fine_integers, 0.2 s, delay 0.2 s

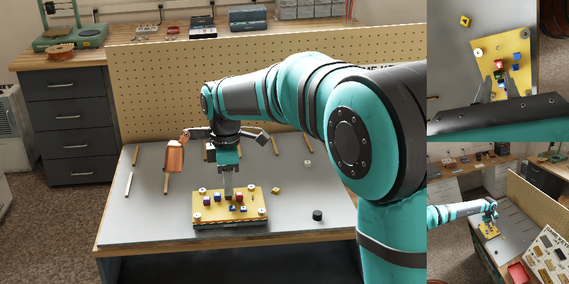R 756 -73 809, 0 0 -100, -93 38 0, 27. Base. Camera -30 287 1412, 81 -34 -49, -42 -91 -6
75641,-7291,80894,-17488,26067,-24,2707,0,0,0

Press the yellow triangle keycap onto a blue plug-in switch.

75574,-7328,81189,-16978,26414,-10,3207,14,-1,0
